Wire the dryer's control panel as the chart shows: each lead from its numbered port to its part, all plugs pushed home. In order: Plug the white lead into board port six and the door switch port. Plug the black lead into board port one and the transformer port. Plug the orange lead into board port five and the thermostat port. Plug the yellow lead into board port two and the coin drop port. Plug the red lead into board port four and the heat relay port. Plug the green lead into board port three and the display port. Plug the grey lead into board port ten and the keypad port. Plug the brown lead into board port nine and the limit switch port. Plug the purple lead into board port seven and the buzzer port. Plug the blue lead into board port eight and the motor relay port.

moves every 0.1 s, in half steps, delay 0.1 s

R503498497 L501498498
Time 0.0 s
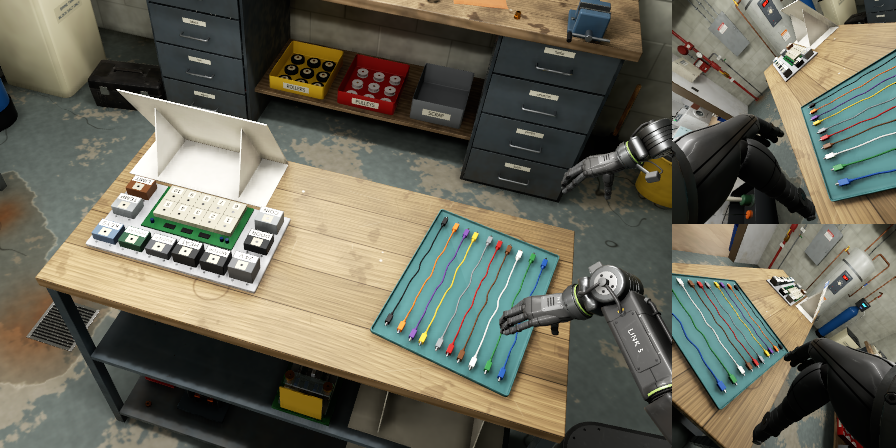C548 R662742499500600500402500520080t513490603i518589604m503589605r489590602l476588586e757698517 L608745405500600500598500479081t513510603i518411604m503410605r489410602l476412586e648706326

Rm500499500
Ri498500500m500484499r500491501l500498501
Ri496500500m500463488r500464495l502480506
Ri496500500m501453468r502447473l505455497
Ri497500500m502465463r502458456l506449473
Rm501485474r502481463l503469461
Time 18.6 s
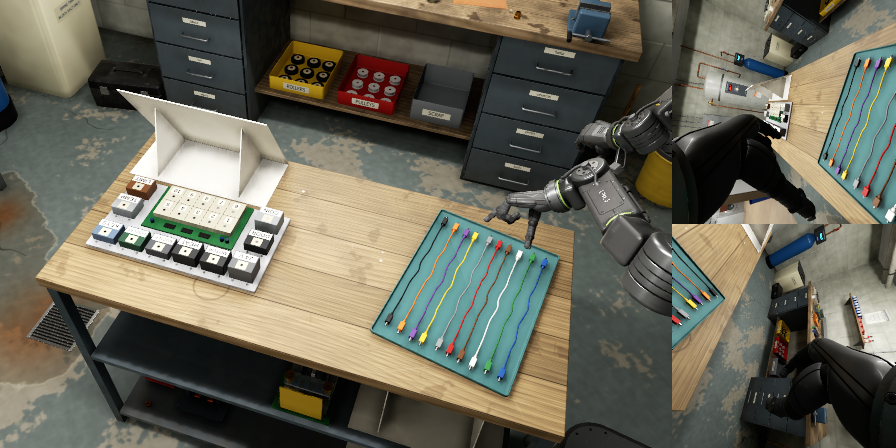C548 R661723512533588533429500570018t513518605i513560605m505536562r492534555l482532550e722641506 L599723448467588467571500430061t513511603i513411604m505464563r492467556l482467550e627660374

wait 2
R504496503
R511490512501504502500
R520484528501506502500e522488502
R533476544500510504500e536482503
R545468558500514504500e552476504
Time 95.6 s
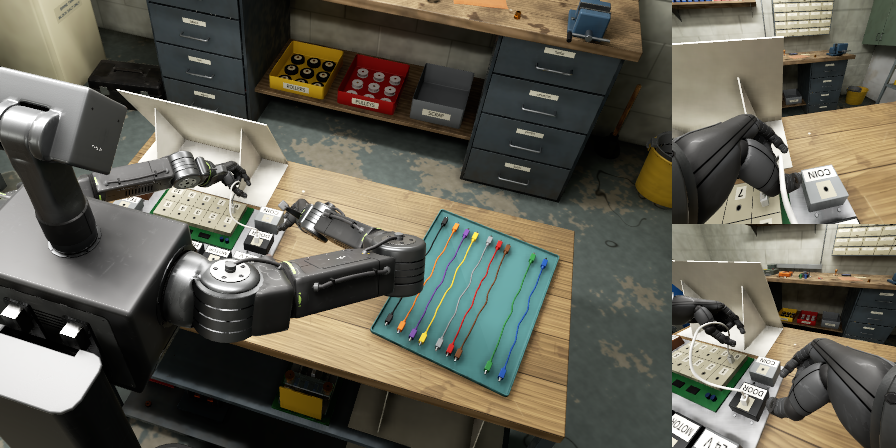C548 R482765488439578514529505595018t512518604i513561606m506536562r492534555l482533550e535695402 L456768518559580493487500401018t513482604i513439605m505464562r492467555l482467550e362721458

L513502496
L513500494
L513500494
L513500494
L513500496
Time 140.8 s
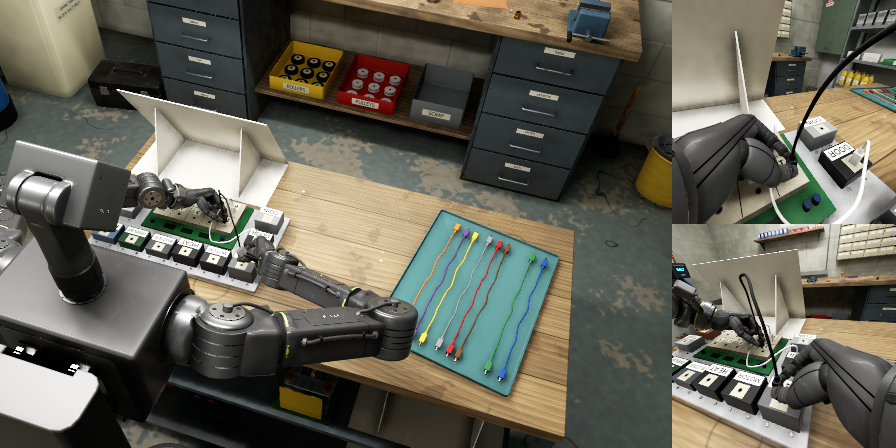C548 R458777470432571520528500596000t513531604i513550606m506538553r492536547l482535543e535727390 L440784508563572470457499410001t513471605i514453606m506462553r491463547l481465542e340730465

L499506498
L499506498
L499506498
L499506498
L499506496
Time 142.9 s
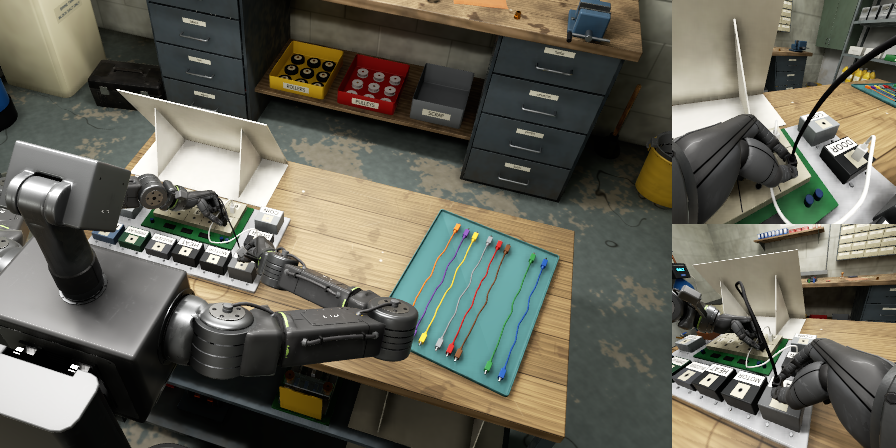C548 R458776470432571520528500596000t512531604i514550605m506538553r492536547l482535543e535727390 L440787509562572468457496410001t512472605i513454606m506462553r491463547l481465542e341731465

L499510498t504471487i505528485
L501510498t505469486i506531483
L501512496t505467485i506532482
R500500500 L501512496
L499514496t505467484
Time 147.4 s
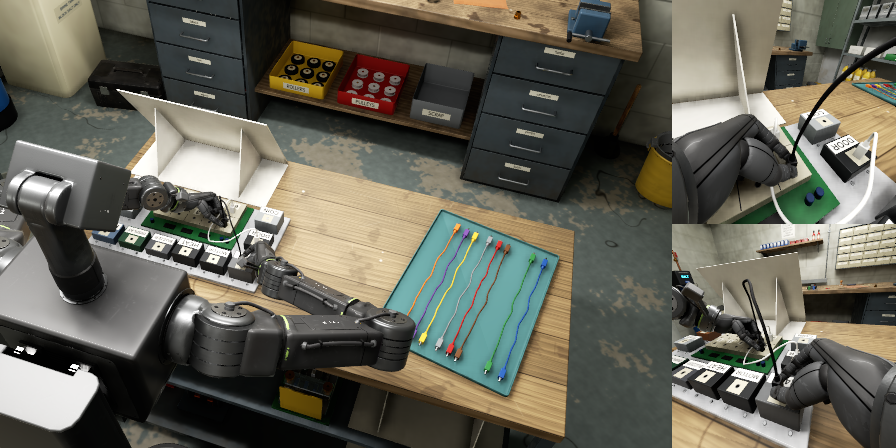C548 R458780470433570525528493596000t514531604i513550605m506538553r492536547l482535543e534732388 L440788509562572468457496410001t511472605i514453607m506462553r491463547l481465542e342732465

R499506498 Lt503480493i502520492
Lt503477492i502523490
Rt500517493i503484494 Lt503474490i503526488
Rt500520492i503481493 Lt504471488i505528486
Rt501523490i503478490 Lt504473489i504526487
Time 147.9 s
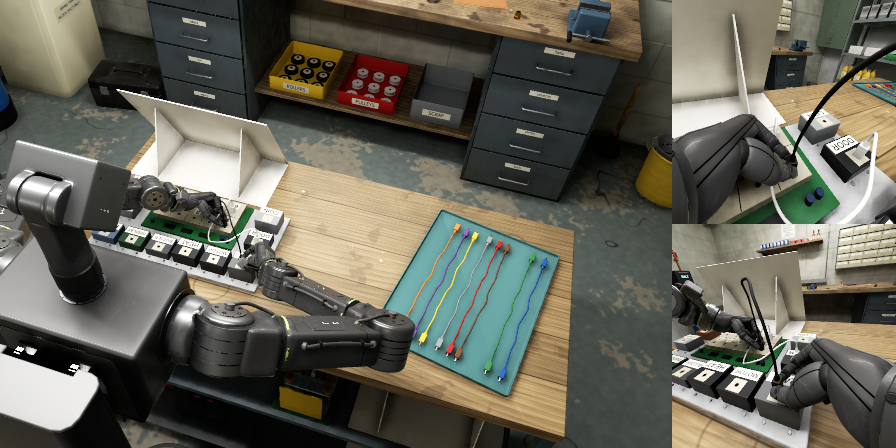C548 R458781470433570525528493596000t514532604i515550605m506538553r492536547l482535543e534732387 L440788509562572468457496410001t511472605i514454606m506462553r491463547l481465542e342732465

Rt502525488i503475488 Lt503481494i503518493
Rt502527487i504473486
R498502499t503528486i505472485
R498504499
R498508499
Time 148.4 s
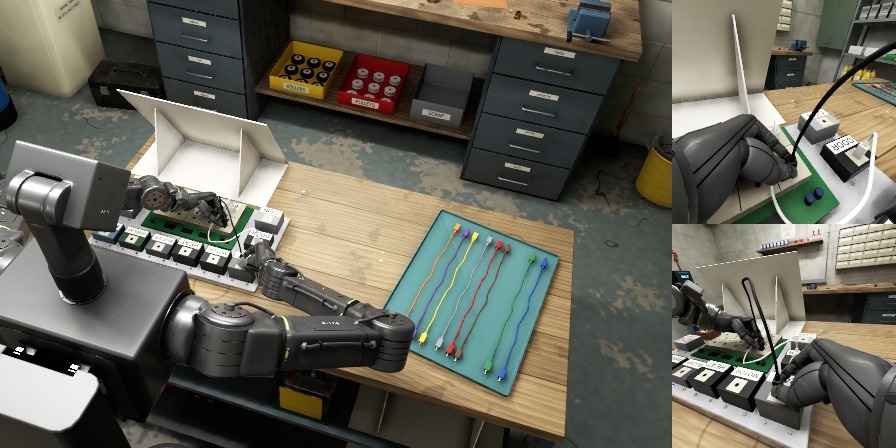C548 R458781470433570525528493596000t513533604i513550605m506538553r492536547l482535543e534732387 L440788508562572468457496410001t511472606i513453606m506462553r491463547l481465542e342732465

R499510498
R499510498
R499510498
R499512496
hold
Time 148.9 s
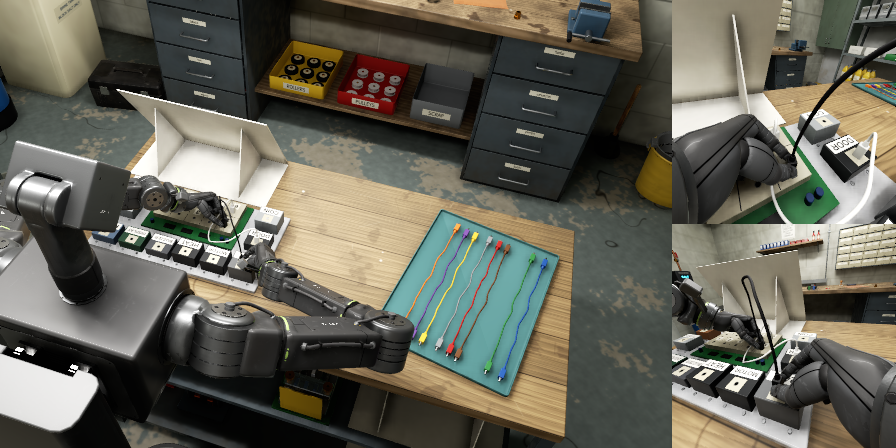C548 R458782470433570525528493596000t514533604i513550605m506538553r492536547l482535543e533733387 L440788508562572468457496410001t511472606i513453606m506462553r491463547l481465542e342732465

R497512497
R497512497t501527486i506471485
R497512497
hold
R499512498
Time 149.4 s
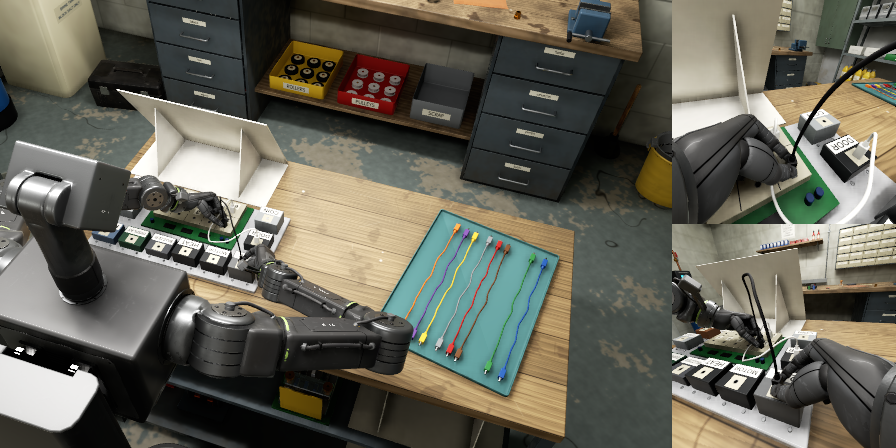C548 R458783470433569525528493596000t515533604i513550606m506538553r492536547l482535543e533734387 L440788508562572468457496410001t511472606i513453606m506462553r491463547l481465542e342732465

R499514498
Lt504480493i504521492
Lt504477491i505524490
Rt499527486 Lt504474489i505527487
Lt505471487i506529485
R498512499 Lt505469485i506531483
Lt505471487i506530485
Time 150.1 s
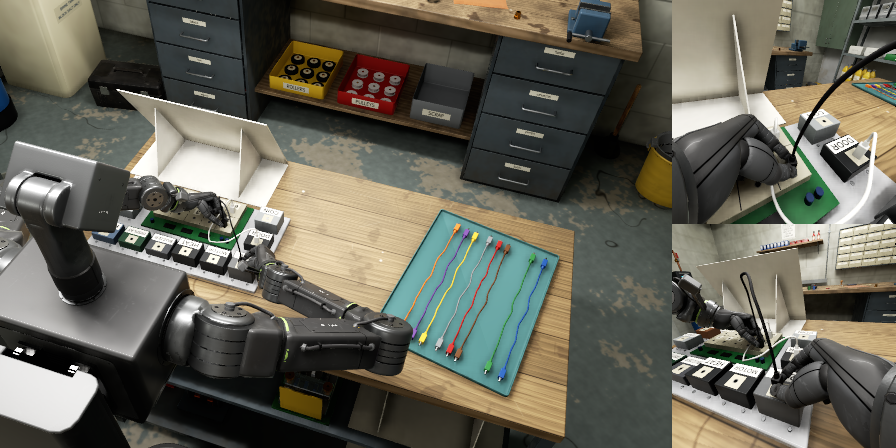C548 R458783470432569525528492596000t515533604i513550606m506538553r492536547l482535543e533734387 L440788508562572468457496410000t511471605i514453606m506462553r491463547l481465542e342732465

Lt504480493i504522491
Lt503482494i503519493
hold
Rt501527486
Li503520492
R499510498
R498506499
R497502497
R499498496 Lt503478492i502523490
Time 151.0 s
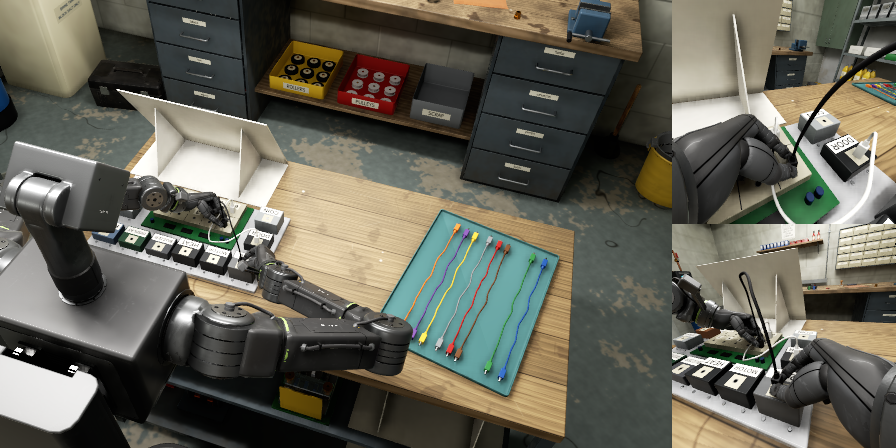C548 R458783470433569525528493596000t516533604i513550606m506538553r492536547l482535543e533734387 L440788508562572468457496410001t511471605i515453607m506463553r491463547l481465542e342732465

R499496496 Lt504475490i503525488
R499492496 Lt504477492i503523490
R499492496 Lt503481493i502519492
L499498496
Li503519492
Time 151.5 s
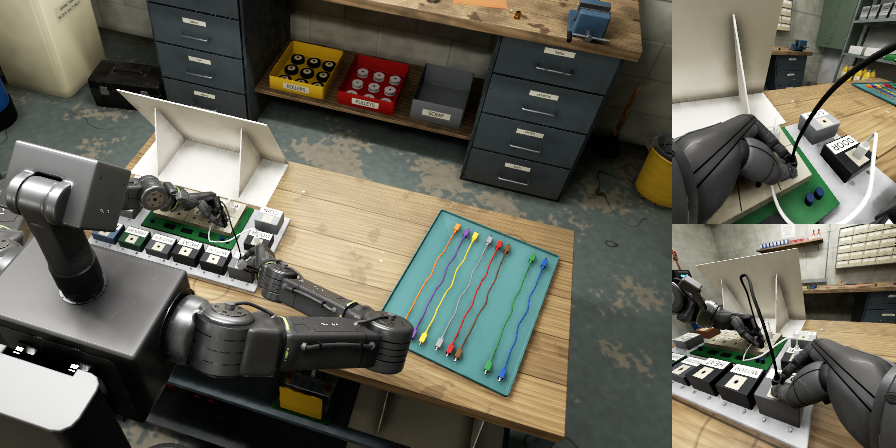C548 R457782470433570525528493596000t514533604i513551606m506538553r492536547l482535543e533734387 L440788509562572468457496410001t511472606i514454606m506463553r491463547l481465542e342732465

Lt503479493i501520492
Lt504477491i502523489
Lt503481494i503520493
Lt504481494
Rt505527486
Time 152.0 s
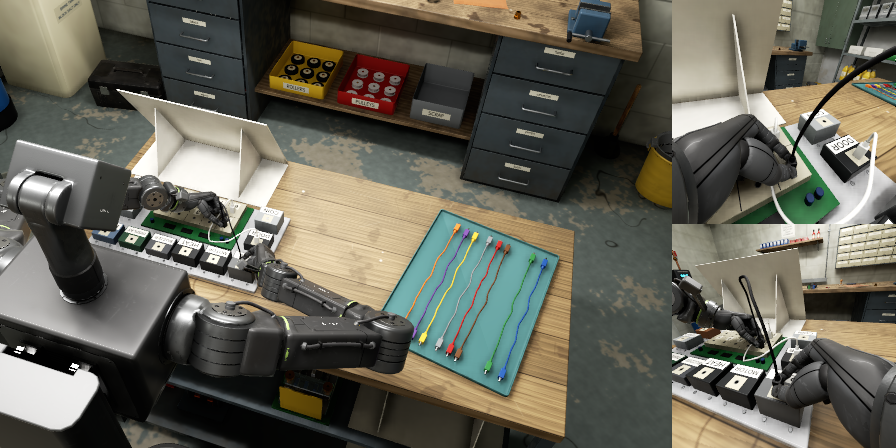C548 R457782470433570525528493596000t513533604i513551606m506538553r492536547l482535543e533733387 L440788509562572468457496410001t510472605i514453606m506463553r491463547l481465542e342732465

hold
hold
hold
L499496496
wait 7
R499498496 Lt504480493i503521492
hold
hold
Rt506527486i506471485
L499496496
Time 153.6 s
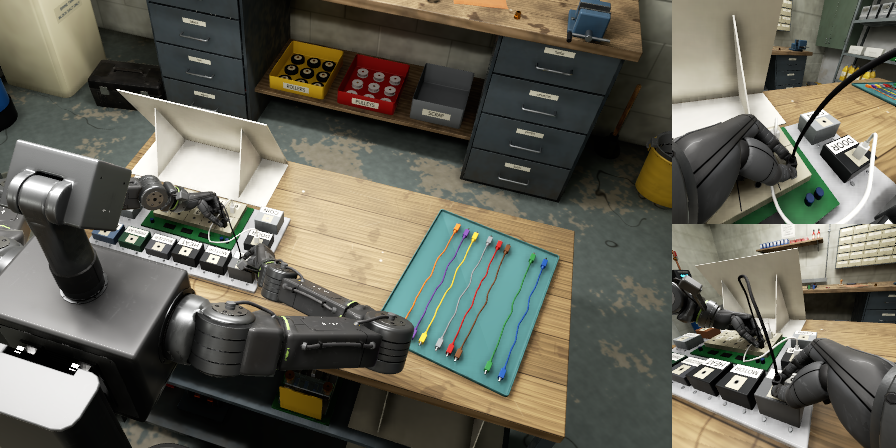C548 R457782470433570525528493596000t514533604i513551606m506538553r492536547l482535543e533734387 L440788509562572468457496410001t510472605i514454606m506463553r491463547l481465542e341732465

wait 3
Rt504520491i504479491 Li503519492
Rt501506498i501494498 Lt504487496i502512496m500500503r500501502l501501502
Rt500499500i500501500 Lt503499498i500498499m500502506r500503504l501502504
Rt500499500i500501500 Lt502506499i498490499m500502507r500501505l501503505
Rt501498500i500501500 Lt503507499i499489498m500501506r500501504l500501505
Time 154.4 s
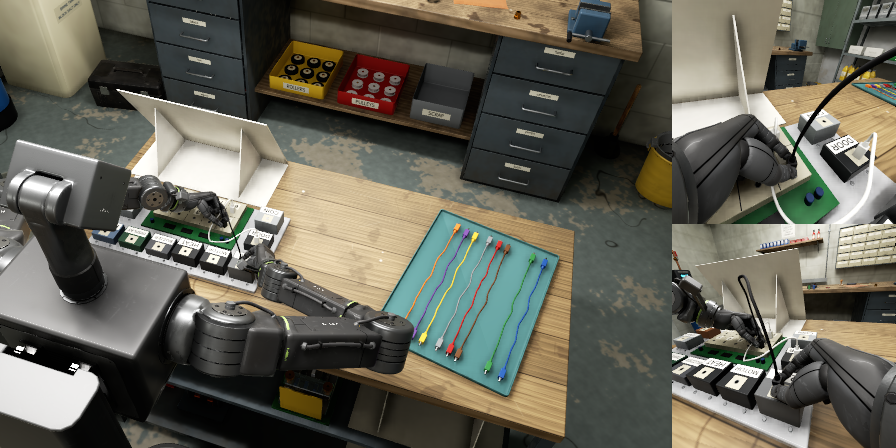C548 R457782470433570525528493596001t514532604i513553606m506538553r492536547l482535543e533734387 L440788508561572468457496410002t510472605i514452607m506463555r491465549l482466544e341732465

R499500498t501498500i500501500 Lt502507499i498489498m500500503
Rt500492500i500504499m500500502r500500501l500500501 Lt501503500i499492499r500500502l500500502
Rt499491500i500506499m500499504r500498503l500498502 Lm500499501r500500502
Ri500504499m499500505r500498505l501497503 Ll500500501
Rt499496500i500501500m499500505r500499503l501499504
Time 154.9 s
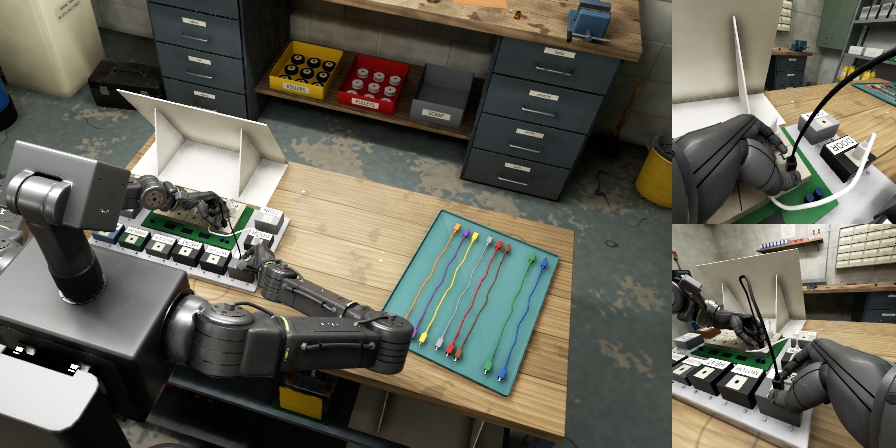C548 R457782470433570525528493596010t514525604i513557605m506537555r492536548l481534544e533734387 L440787508562572468457496410015t513480604i512439604m506464561r491466554l482467549e342732465

Ri500499500m500500505 Lr500500501
Ri500498500m500499503r500500502l500500502 Li500501501
Rm500500503 Li500502501
Ri500499500l500500501 Li500503501
Rr500500502l500500502
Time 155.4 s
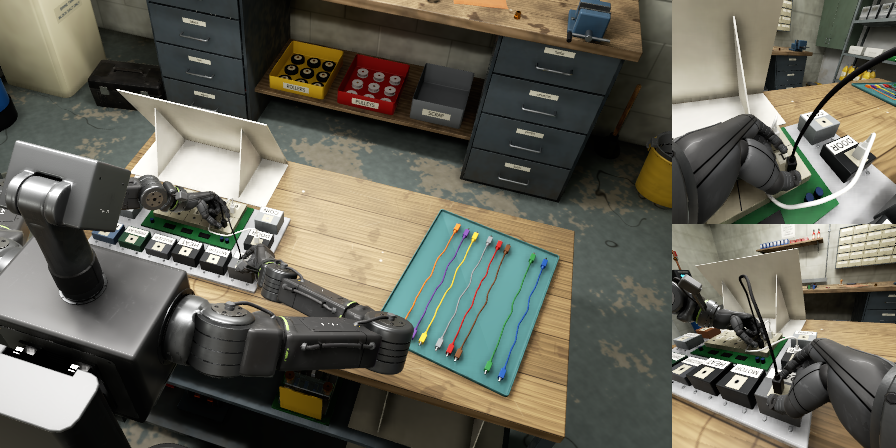C548 R457782470433570525528493596013t513521604i513558605m505536561r492534553l482533548e533734387 L440788508562572468457496410015t513479604i512439605m506464562r491466555l482467550e342732465

Li501502500
hold
Rr500500501 Li500501500
R499498498 Li500501500
R501492498 L498494499
R505486496 L494488500
R513474494 L489476504
